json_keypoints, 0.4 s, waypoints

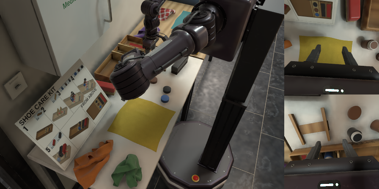R 413 -82 872, 1 -1 -100, -4 100 -1, 60. L 353 264 894, 34 4 -94, 10 -99 0, 59. Base. Camera -113 927 1781, 34 -58 -74, -87 -50 0
{"right": {"points": [412.2, -81.2, 991.6, 414.8, -121.6, 871.9, 411.8, -42.1, 871.4]}, "left": {"points": [311.8, 259.9, 1006.2, 356.8, 225.0, 893.5, 348.9, 303.7, 893.7]}, "base": [0.0, 0.0, 0.000]}

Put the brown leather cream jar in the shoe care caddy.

{"right": {"points": [412.4, -81.7, 991.5, 415.0, -122.1, 871.7, 412.0, -42.5, 871.3]}, "left": {"points": [312.0, 259.4, 1006.4, 357.1, 224.5, 893.6, 349.2, 303.2, 893.8]}, "base": [-1.1, 0.0, 0.032]}
